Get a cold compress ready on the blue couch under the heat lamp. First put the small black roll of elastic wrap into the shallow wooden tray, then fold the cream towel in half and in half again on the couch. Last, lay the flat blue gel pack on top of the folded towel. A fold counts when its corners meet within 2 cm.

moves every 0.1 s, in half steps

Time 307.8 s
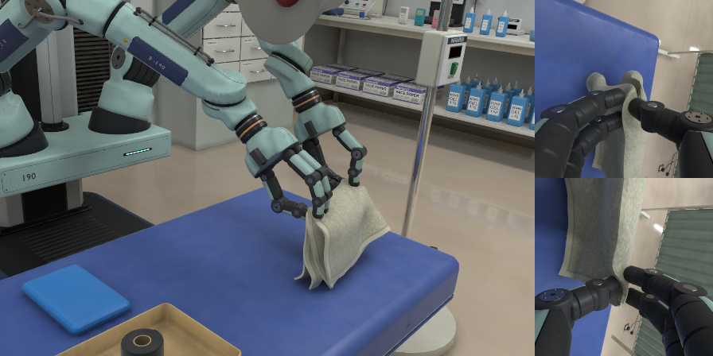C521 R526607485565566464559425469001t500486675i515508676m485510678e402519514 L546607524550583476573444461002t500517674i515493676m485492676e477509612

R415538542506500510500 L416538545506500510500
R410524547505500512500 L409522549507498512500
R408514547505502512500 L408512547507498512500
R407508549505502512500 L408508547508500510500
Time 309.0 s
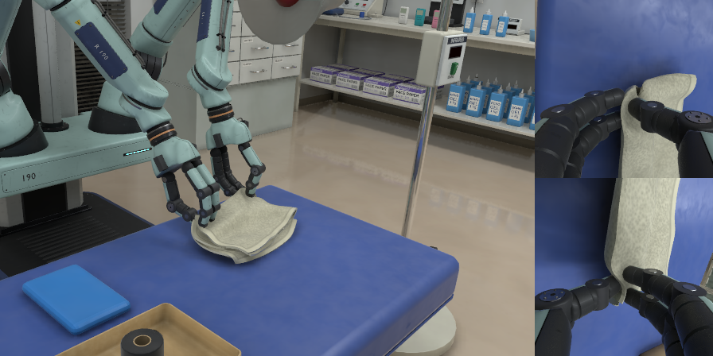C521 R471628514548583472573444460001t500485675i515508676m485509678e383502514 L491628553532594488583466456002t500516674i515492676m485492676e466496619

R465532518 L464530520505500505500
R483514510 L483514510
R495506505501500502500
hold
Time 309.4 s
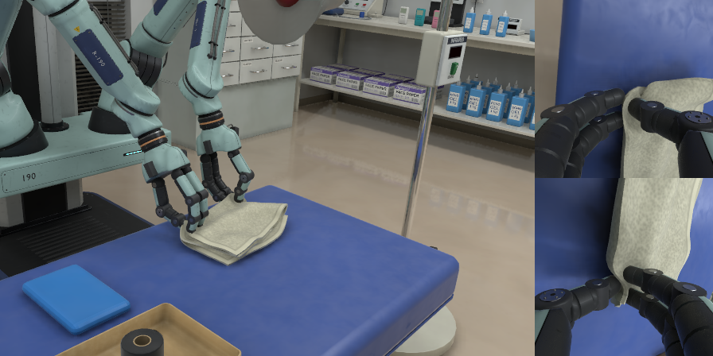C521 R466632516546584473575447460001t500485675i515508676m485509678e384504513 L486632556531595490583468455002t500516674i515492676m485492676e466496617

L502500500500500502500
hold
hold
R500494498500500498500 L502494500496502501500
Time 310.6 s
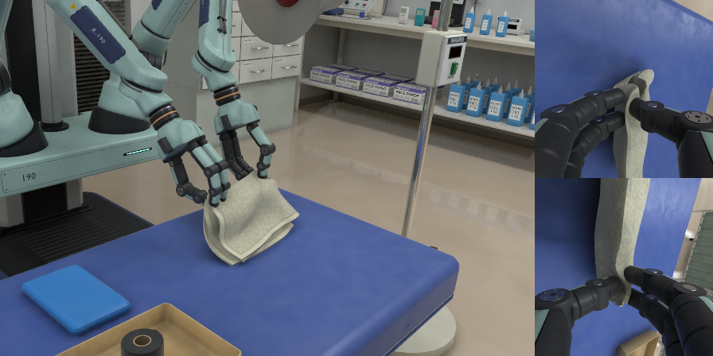C521 R480612510558575467565433463001t500486675i515508676m485509678e379498516 L502613549541588476576452456002t500516674i515492676m485492676e462490628

R577442464491504485500e516504510 L582442463493504486500
R584452463493504488500 L588450460493502488500
R588460462494504490500 L591460459494502490500
R590472461496504493500 L595472458496504493500
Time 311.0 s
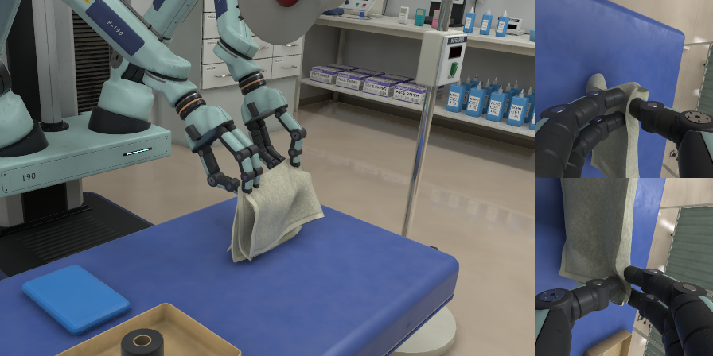C521 R497602502562568462558427464000t500486675i515508676m485509678e384500518 L520602541548583472571445457002t500516674i515493676m485492676e464492628

R593482460497504495500 L600482457497504495500
R596490456 L602490454497504495500
R598496457499502498500 L602496454499504498500
R593500460499504498500 L597500459e553556476
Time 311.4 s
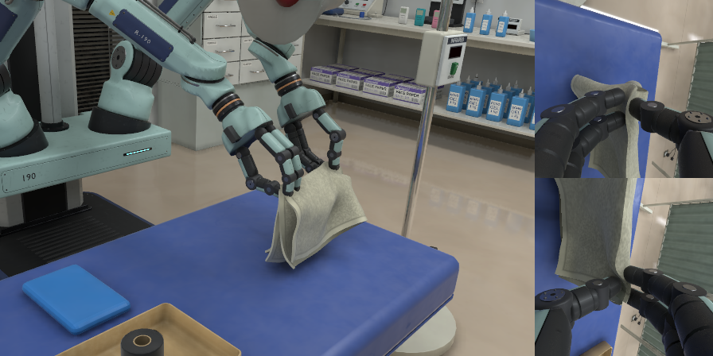C521 R517599493563567460556426464000t500486675i515508676m485510678e396509518 L541600531548582470569443455002t500516674i515493676m485492676e473500623

R583500465 L588500462498502500500
R569498470 L572500469499502498500
R554500474499502498500 L556498475499504498500
R535500482 L537500483
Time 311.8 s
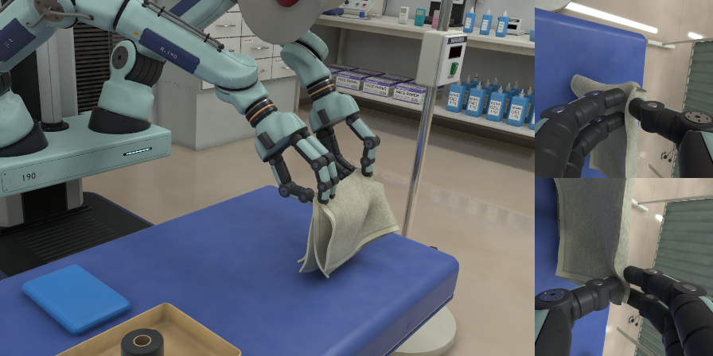C521 R531599487562567459555425463000t500486675i515508676m485510678e406520518 L556600524548582469568443454002t500516674i515493676m485492676e482511618

R523500491 L523500489
R510498494 L512498495
hold
hold
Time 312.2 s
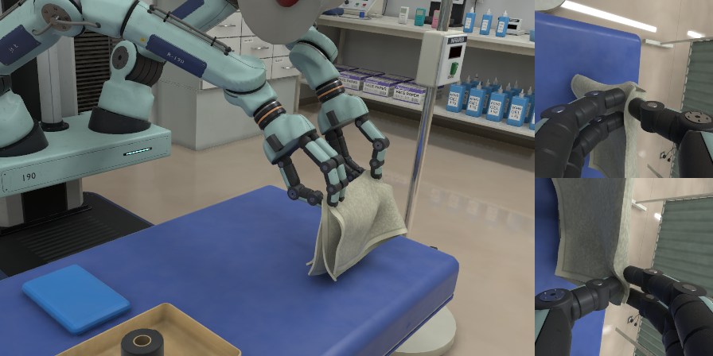C521 R534599485562566458555425463000t500486675i515508676m485509678e408523518 L559600523548582468568442454002t500516674i515493676m485492676e483513617

hold
hold
hold
hold
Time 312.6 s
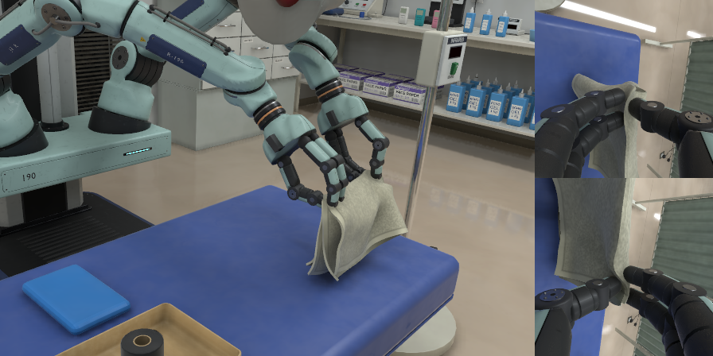C521 R534599485562566458555425463000t500486675i515508676m485509678e407523518 L559600523548582468568442454002t500516674i515493676m485492676e483513617

hold
hold
hold
hold
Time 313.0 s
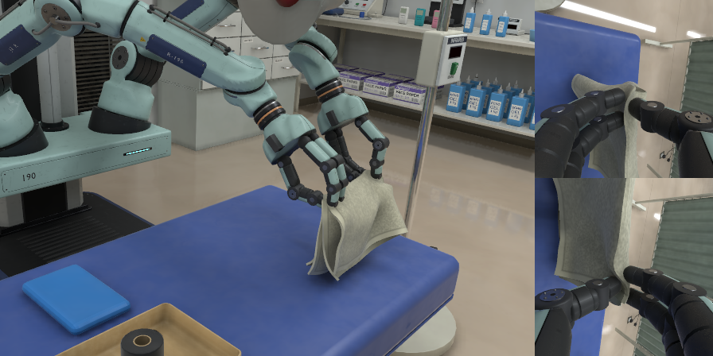C521 R534599485562566458555425463000t500486675i515508676m485509678e407523518 L559600523548582468568442454002t500516674i515493676m485492676e483513617

hold
hold
hold
hold
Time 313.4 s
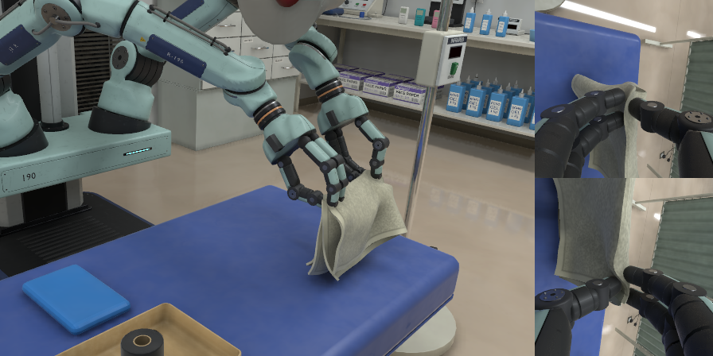C521 R534599485562566458555425463000t500486675i515508676m485509678e407523518 L559600523548582468568442454002t500516674i515493676m485492676e483513617

R491510504 L491510504
R479524509501500502500 L477522509501500502500
R456542518503500505500 L454540517503500505500
R438552524504500507500 L438552526504500507500
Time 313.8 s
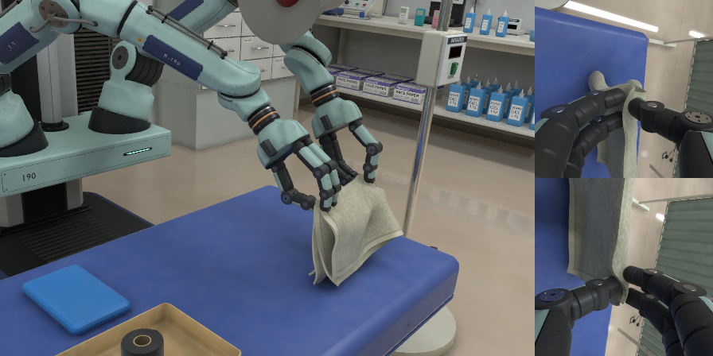C521 R530604487561567459556426462000t500486675i515508676m485509678e406521518 L555605524547583469569444454002t500516674i515493676m485492676e482512617

R422548530506500508500 L422546530504500507500
R416534532506500510500 L417532533506500510500
R413518534506500510500 L413518534508500510500
R415512534506502510500e456460493 L415512534508500510500
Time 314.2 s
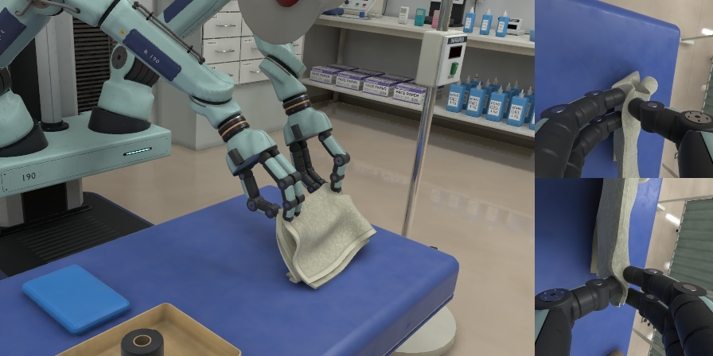C521 R513612494558572462560431460000t500486675i515508676m485509678e399513518 L538612531542586472572450452002t500516674i515493676m485492676e478506620

R418508531506502510500 L418506531506500510500
R427508527506500510500 L427506529506500510500
R448506520504500507500 L447506522506500508500
R468506513505500505500 L468504513
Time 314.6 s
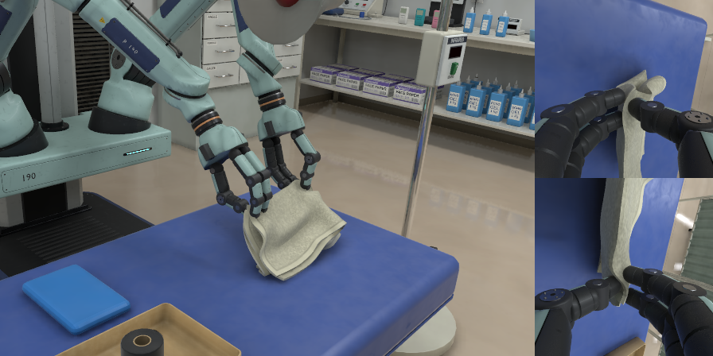C521 R498613500554576464563435457000t500486675i515508676m485509678e391506517 L523614537537589475574455450002t500516674i515493676m485492676e473500623

R486502507 L486502505
L495500503
hold
R500500500 L500500500
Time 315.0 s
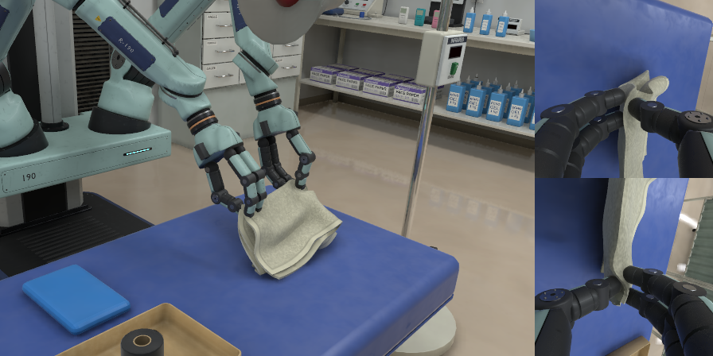C521 R497614501553577465564437457000t500486675i515508676m485509678e390506516 L521614538537590476575456450002t500516674i515493676m485492676e473499623

hold
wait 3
R495490503 L495494503
R493480504 L493488504
R488468507 L488480507
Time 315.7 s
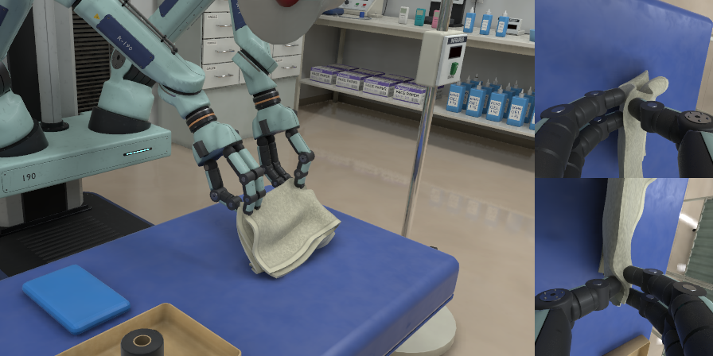C521 R496612501553577465564437457000t500486675i515508676m485509678e389504517 L520613539536590476575456450002t500516674i515493676m485492676e472499624

R487464509 L487476509
R487466509500500502500 L487478509
R490474506 L490484506
R495488503 L495492503
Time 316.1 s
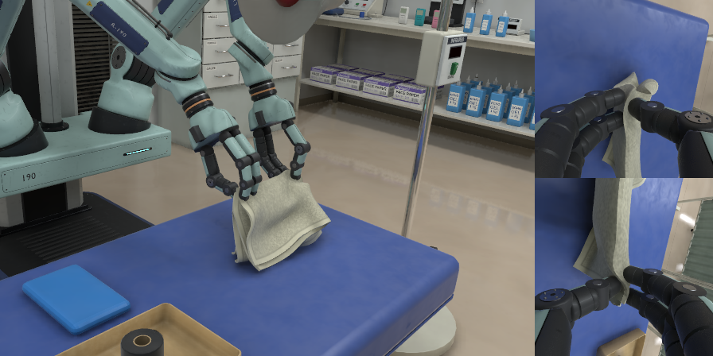C521 R494606503553578465564437457000t500486675i515508676m485509678e385500518 L518609540536590476575456450002t500516674i515493676m485492676e470496627

hold
hold
hold
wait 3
R500494500493500502500 L498502500495500505500
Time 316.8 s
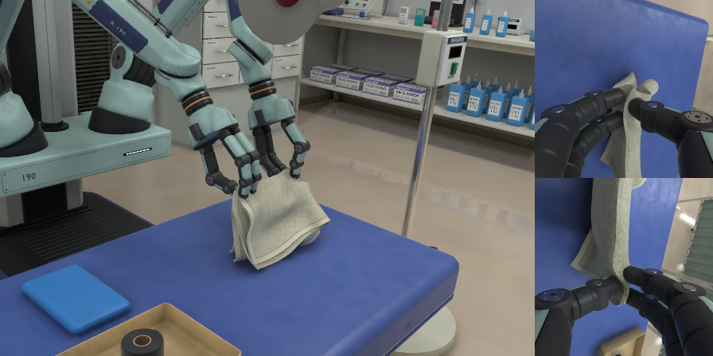C521 R493605503552578465565437457000t500486675i515508676m485509678e385500518 L518609540536590476575457450002t500516674i515493676m485492676e470496627

R500486500488500507500 L498504500487500509500
R501476504485500511500 L500506502485500511500
R500470506485502511500 L498508500485500511500
R502468507485502511500 L498512500485500509500
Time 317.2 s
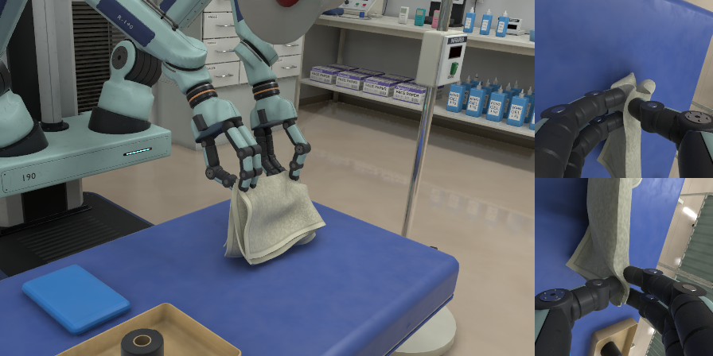C521 R493602503548577459568437462000t500486675i515508676m485509678e386498523 L517610540531590469577457453002t500516674i515493676m485492676e472497631

R502468507485500509500 L498512500485500509500
R502474507488500507500 L498508500488500507500
R503482505490500506500 L499504498490500506500
R501492502
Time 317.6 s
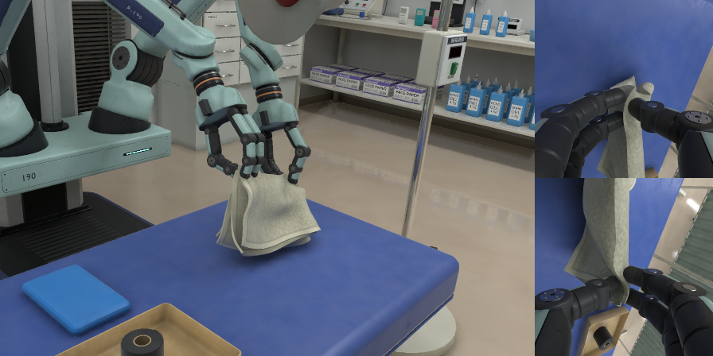C521 R494595505543576451572438468000t500486675i515508676m485509678e388497528 L517612539526588460580458457002t500516674i515493676m485492676e475498634

hold
hold
hold
hold
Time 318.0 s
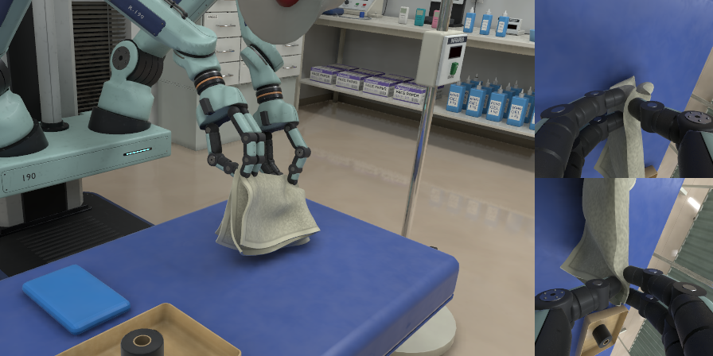C521 R494595505543576451572439468000t500486675i515508676m485509678e388497528 L517612539525588460580458458002t500516674i515493676m485492676e475498635

hold
hold
hold
hold
hold
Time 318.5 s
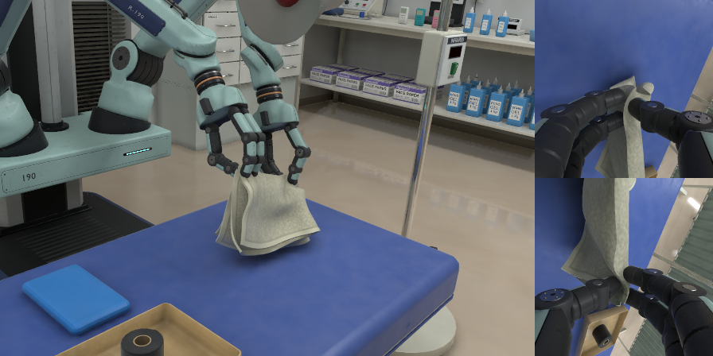C521 R494595505543576451572438468000t500486675i515508676m485509678e388497528 L517612539525588460580458458002t500516674i515493676m485492676e475498635

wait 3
R500498498502500499500 L502494500500500498500
R501500496503500497500 L504486501503500495500
R503500495506500491500 L508474502505500489500
R505500495511500488500 L512462503508498484500
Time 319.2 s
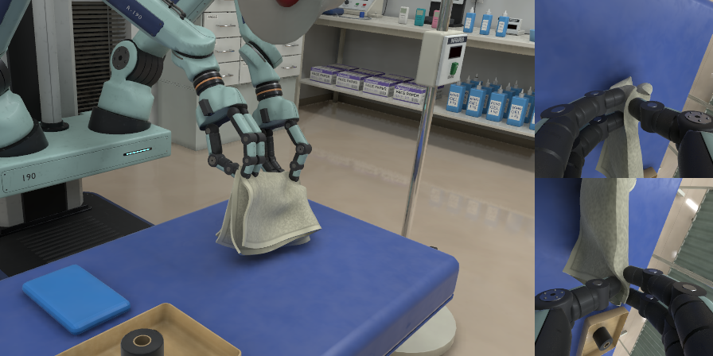C521 R494595504545576453570437467000t500486675i515508676m485509678e387497527 L518609540529588461578455457002t500516674i515493676m485492676e473497634

R508500492516498485500 L516448500512498478500
R517504490517498482500 L523442498511498474500
R543506484513500483500 L548452491507498473500
R569506480506500483500 L570468483501498473500
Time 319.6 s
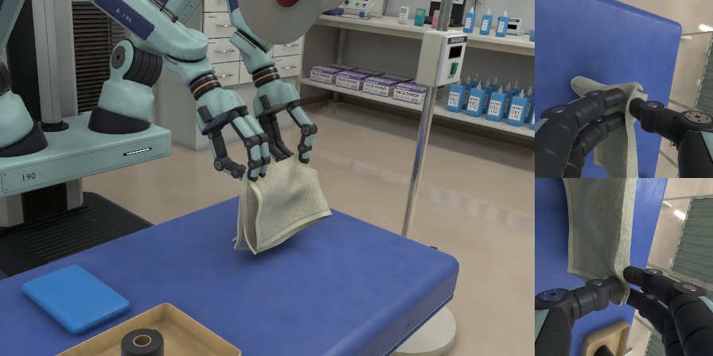C521 R499596502554574461563433460000t500486675i515508676m485509678e386499522 L524598539544584467570445455002t500516674i515493676m485492676e466492632

R586510476504500484500 L586482478498500475500
R591510476502500484500 L589482475496500476500
R595510476502500484500 L595482475496500476500e521526472
R595510475500500484500 L598484473498500477500
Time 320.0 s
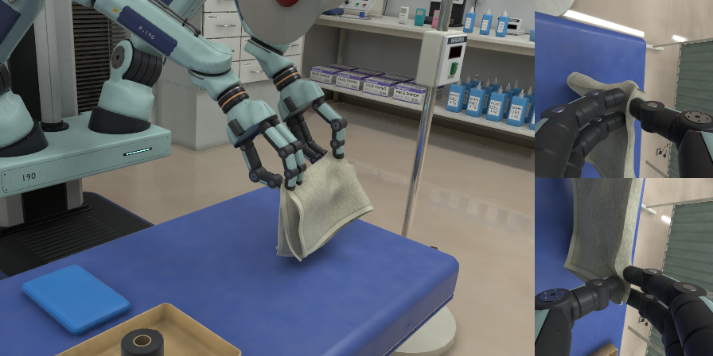C521 R515597498560570462557429459000t500486675i515508676m485509678e396509520 L540595535555576466562435456002t500517674i515493675m485492676e469496626

R586510468502500484500 L586486468499500479500
R575508463503500486500 L573484463500502484500i500516493
R558508465502500490500 L558486465501502486500
R546506472502500492500 L546490472501500490500
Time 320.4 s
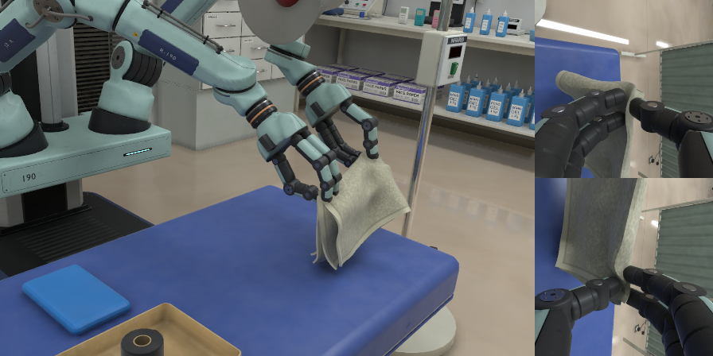C521 R534600491567565464550425457000t500486675i515508676m485509678e405521518 L559592527565568466552428455002t500517674i515493675m485492676e473502618

R532502481501500494500 L530492481500500492500i500516493
R520502486 L519494488
hold
R502500499499500498500
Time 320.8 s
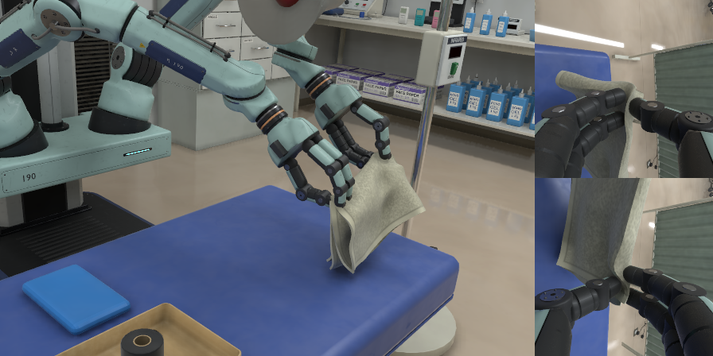C521 R539600488568564464548424456000t500486675i515508676m485509678e408525517 L563591524567566466550426455002t500517675i515493675m485492676e474505615

Lm500516493
hold
hold
Lt500477489
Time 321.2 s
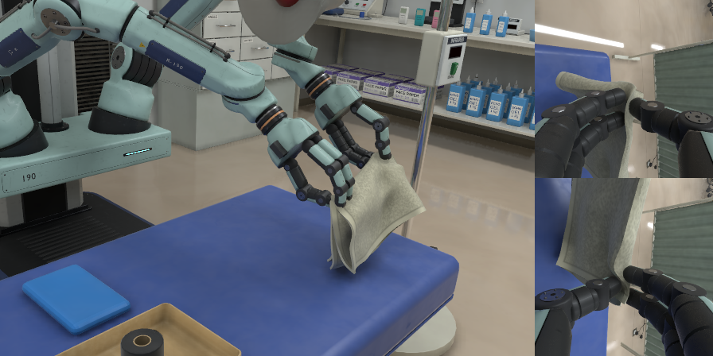C521 R539600488569563464547423456000t500486674i515508676m485509678e408525517 L563591524567566466549426455002t500517675i515493676m485492676e474505615

hold
hold
hold
hold
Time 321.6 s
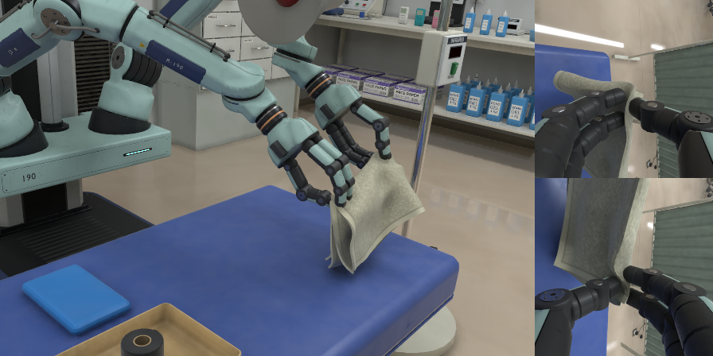C521 R539600488569563464547423456000t500486674i515508676m485509678e408525517 L563591524567566466549426455002t500517675i515493676m485492676e474505615

hold
hold
hold
hold
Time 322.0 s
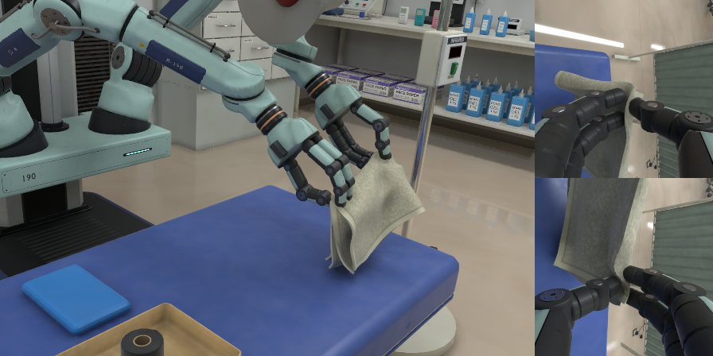C521 R539600488569563464547423456000t500486674i515508676m485509678e408525517 L563591524567566466549426455002t500517675i515493676m485492676e474505615

hold
hold
hold
hold
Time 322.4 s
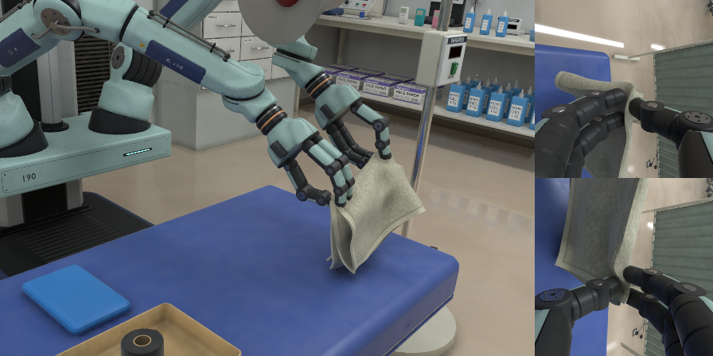C521 R539600488569563464547423456000t500486674i515508676m485509678e408525517 L563591524567566466549426455002t500517675i515493676m485492676e474505615

hold
hold
hold
hold
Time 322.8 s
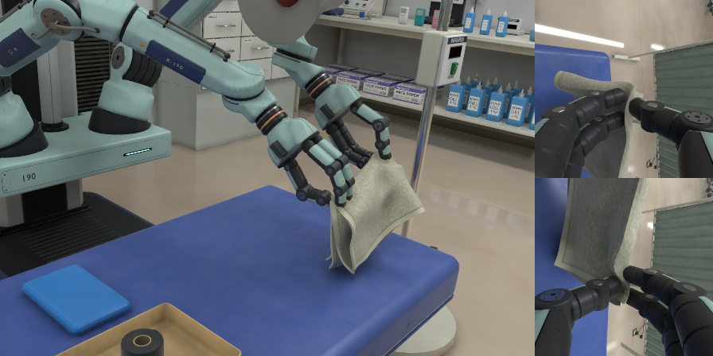C521 R539600488569563464547423456000t500486674i515508676m485509678e408525517 L563591524567566466549426455002t500517675i515493676m485492676e474505615

hold
hold
R501500496498502501500 L502508499499500504500
R502500492493502502500 L505518497498500508500
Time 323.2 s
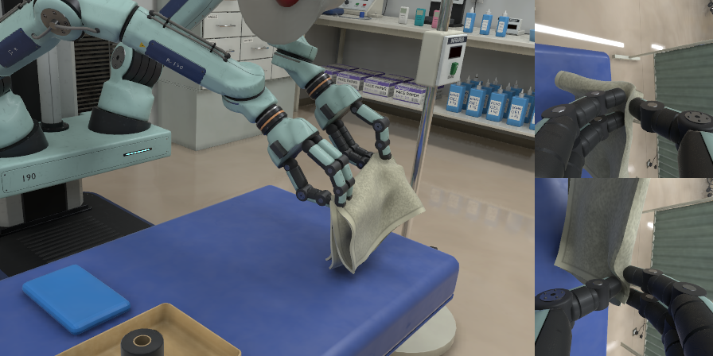C521 R539600488568563464547423457000t500486674i515508676m485509678e408525517 L563591524567566466550426455002t500517675i515493676m485492676e475505615

R505502489488500505500 L510532494496500516500
R508502485486500507500 L509540490493500519500
R507502487488500505500 L510536492494498517500
R504500493491502504500 L505526495497500514500i500517492
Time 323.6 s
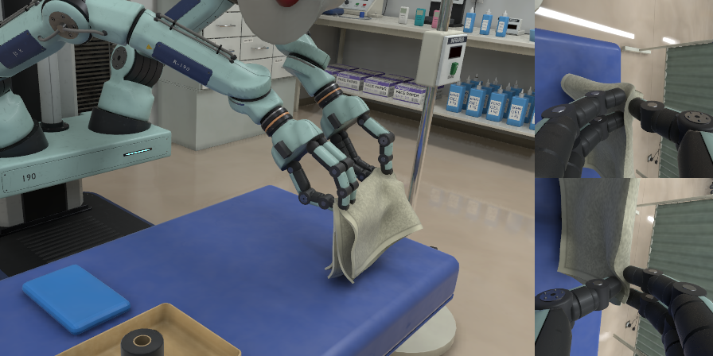C521 R540601485566563459551422463000t500486674i515508676m485509678e411527520 L565599522559572464559431458002t500517675i515493676m485492676e481511615

R496500501 L496514501
R488504507498500501500 L486512507499500504500
R472508512500500502500 L472510514501500502500
R463512517501500502500e480476491 L465512518503500505500
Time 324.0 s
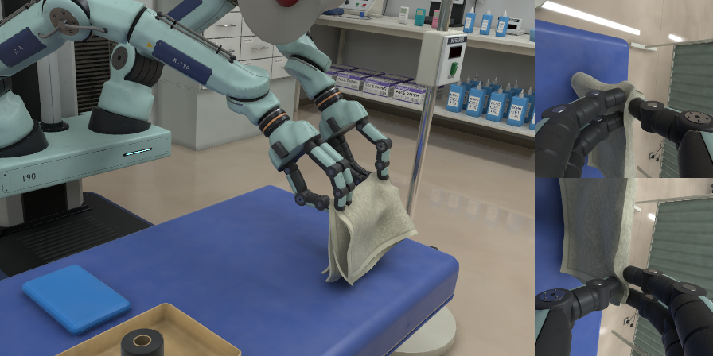C521 R537602486565563457552422464000t500486674i515508676m485509678e410525521 L562602523556575464562433458002t500517675i515493676m485492676e481511617

R460510521503500505500e478474490 L460512521503500505500
R460512519503500505500 L458510518503500505500
R460510519503500505500 L458510520503500505500
R458512520503500505500 L460510521503500505500
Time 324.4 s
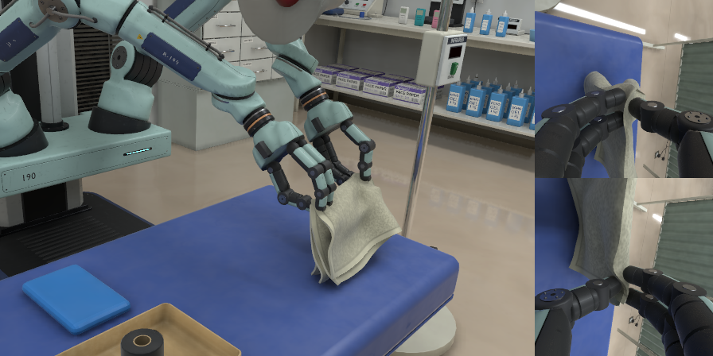C521 R529604491563565458554424463000t500486675i515508676m485509678e405519520 L554604528553577465564436457002t500517675i515493676m485492676e478506619

R458510520503500505500 L460512521503500505500
R460512521503500505500 L460510521503500505500
R460510519503500505500 L460510521503500505500
R460512521503500505500 L460510521503500505500
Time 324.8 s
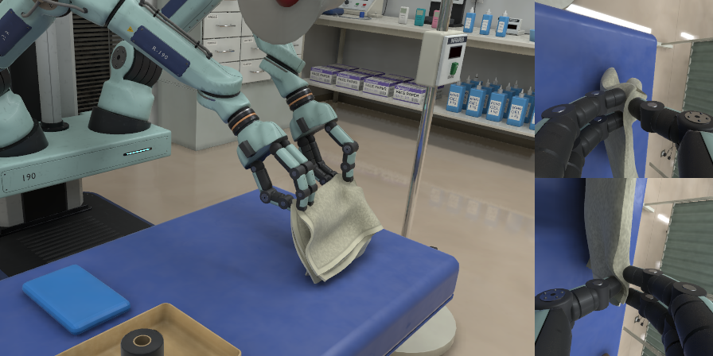C521 R520607495561568460556427462000t500486675i515508676m485509678e401514520 L545607532551579466565439455002t500517675i515493676m485492676e475503621

R460510519503500505500 L460510519503500505500
R465510518 L465510518503500505500
R474506512501500502500 L474508514503500503500
R483504510501500502500 L483504508
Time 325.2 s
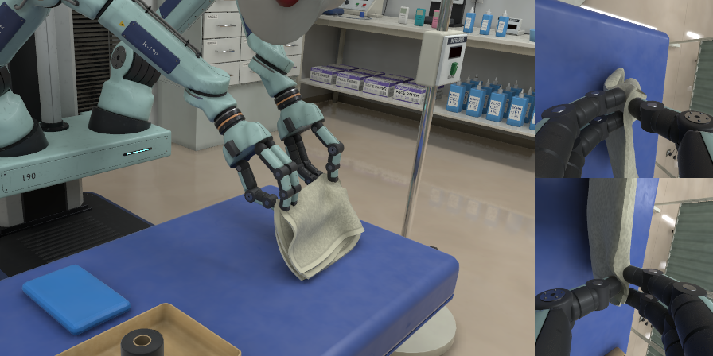C521 R513609498560570461558428461000t500486675i515508676m485509678e398510520 L538608536549581468567441454002t500517675i515493676m485492676e473500623

R491502504 L491502504501500502500
hold
R500500500
hold
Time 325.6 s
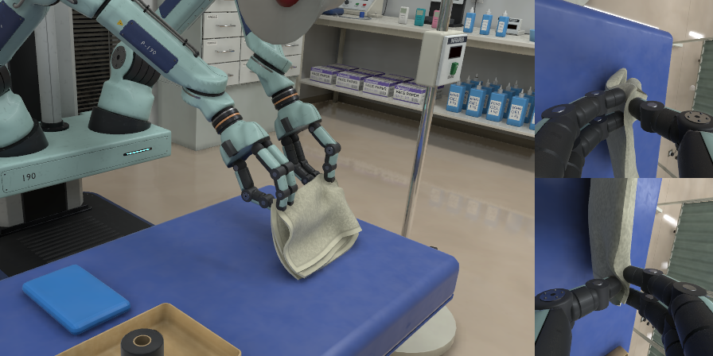C521 R512609499559570461558429460000t500486675i515508676m485509678e398510520 L537609536548582468568442454002t500516675i515493676m485492676e473500623

hold
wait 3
R495502505498502500500 L495504503
R487506509497504497500 L490508508500500502500
R477512517493508494500 L482514516501502504500
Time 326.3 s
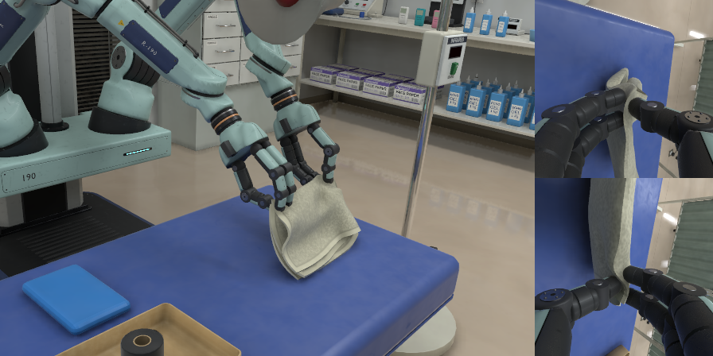C521 R511610500559570460557428460000t500486675i515508676m485509678e398510521 L536610537548582468568443454002t500516675i515493676m485492676e473499623

R467520525492512490500 L473520524503504505500e502498517
R459528531489516487500 L466530529505506505500
R455534532485518484500 L464538530504506507500
R459538533484518482500 L464544528506506510500
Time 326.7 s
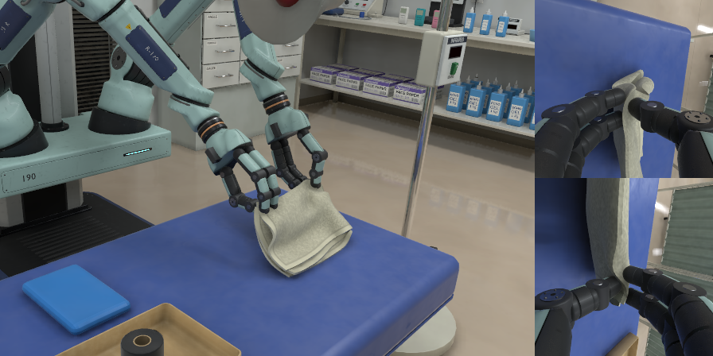C521 R503615505560561449547421461000t500486674i515508676m485509678e400509525 L529616542543585469568447450002t500516675i515493676m485492676e473499626

R461540531485520484500 L466548529506506510500
R464540528485520484500 L469548523506506508500m500517492
R467538525485518486500 L474546522506506508500
R472534520486516488500 L480542515504504507500
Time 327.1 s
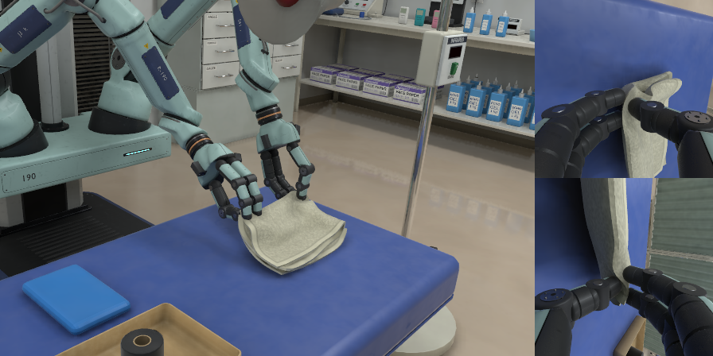C521 R496622511560548436532412464000t500486674i515508676m485509678e410515535 L523626547537588471569453445002t500516675i515493676m485492676e475501626

R480528515488512491500 L486534513505504505500
R485520509491508494500 L492524508
R490514506495506497500 L495516505501502502500
L495506503
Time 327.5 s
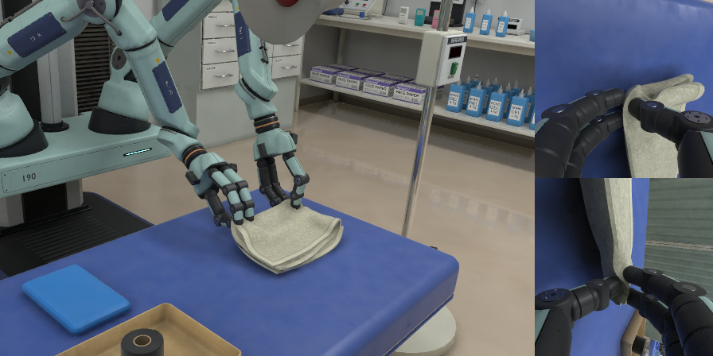C521 R493627514558541429525409468000t500486674i515508676m485509678e416520541 L521631549534590472569456442002t500516675i515493676m485492676e476503624

hold
hold
hold
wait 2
R495502503503498503500 L495500505502500500500
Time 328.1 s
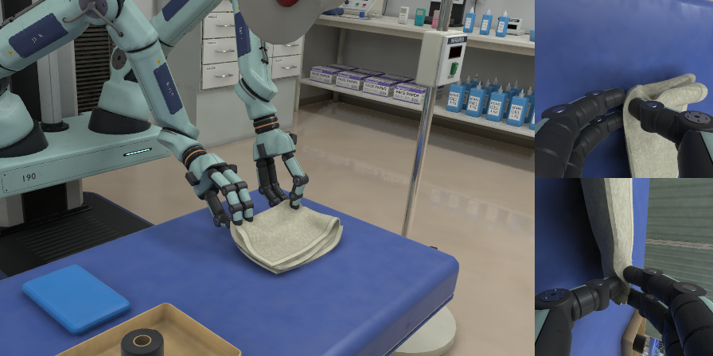C521 R492627514557541429525409468000t500486674i515508676m485509678e416520542 L520631549534590472569456442002t500516675i515493676m485492676e476503625

R488504507508496508500 L487502511503500503500
R475508516517494515500 L475504518505500505500
R465510524523490522500 L467504525506498508500
R460510527529486526500 L460504529506498508500
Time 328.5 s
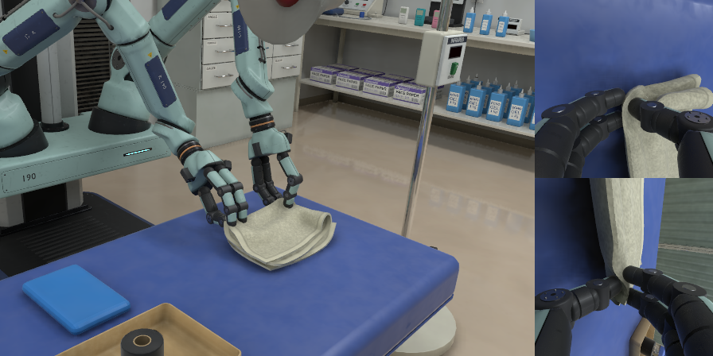C521 R488629517556553436535415460000t500486674i515508676m485509678e411516536 L516632553531592475571460442002t500516675i515493676m485492676e476501626

R458512528530484528500 L457504530506500508500
R457512530530482530500i500484492 L459504531506500508500
R462510529526482529500 L462502528506498508500
R472508522521484522500 L470502521
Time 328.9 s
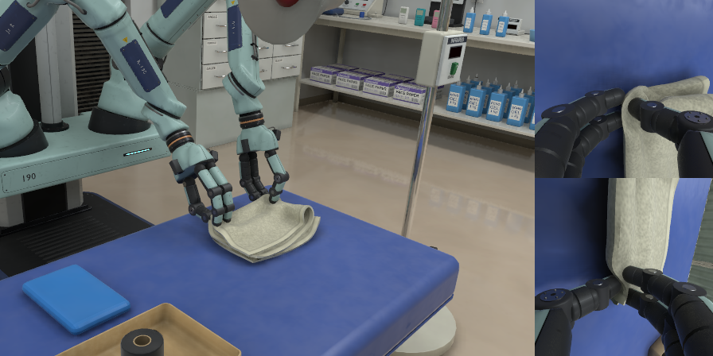C521 R480632524550574455556433451000t500486675i515507676m485508678e400509526 L507633559526594479573466441002t500516675i515493676m485492676e474499629

R482506516515490514500 L480500514503500505500
R490502508508494508500 L490500506
hold
hold
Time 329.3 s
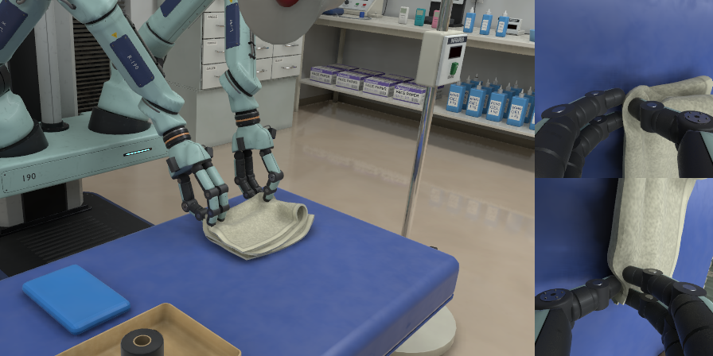C521 R477632526547580462562440450000t500486675i515507676m485508677e397507523 L504633561525595480574468440002t500516675i515493676m485492676e473498630

hold
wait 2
R500498500t500522489 L500498502i500517492m500516492
R500494500t500512494i500495497m500490495 L500496502t500487494i500507496m500506496
R500492500t500493500i500514501m500511500 L500494500t500506500i500487501m500487501
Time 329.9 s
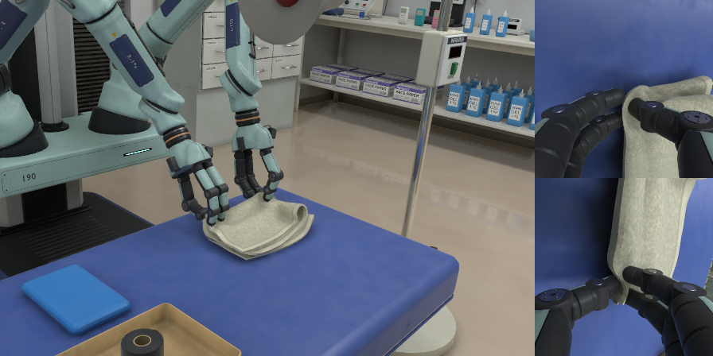C521 R477632526547580462562440450000t500485675i515507676m485508677e397507523 L504632561525595480574469440002t500516675i515492676m485491676e473498630

R500492500t500479502i500525502m500523501 L500494500t500519502i500476502m500475502
R500492500t500477502i500528502m500526500 L500494500t500522503i500473502m500474502
R498488501i500519501m500520500 L498492500i500481501m500482501
R490478508t500494500i500508500m500509500 L495480503t500506500i500492500m500493500
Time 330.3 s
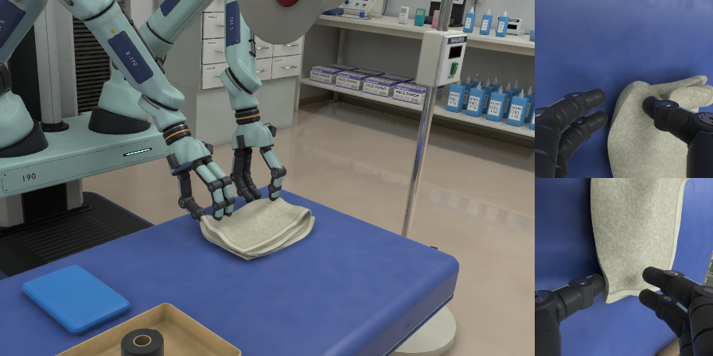C521 R477630526547580463562440450047t500464677i515534678m485533678e395506523 L504631561524595481574469440047t500536677i515466678m485466678e473498631

R482464516 L492466506
R479456517505500505500 L490456508
R482458514509500513500 L490458508502500500500
R490468506514502520500e471484484 L495462505506500508500e501496527
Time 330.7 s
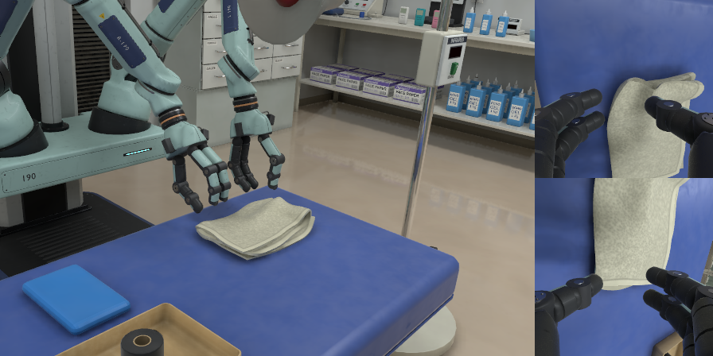C521 R473622529544583465565444448050t500463676i515536678m485536678e389500524 L503623563525595481574469440050t500537676i515465678m485464678e469494636

R498476501519500523500e479504468 L500466502513500516500e519510523
R502486499517500521500 L500478500513500516500e521514514
L497490497
hold
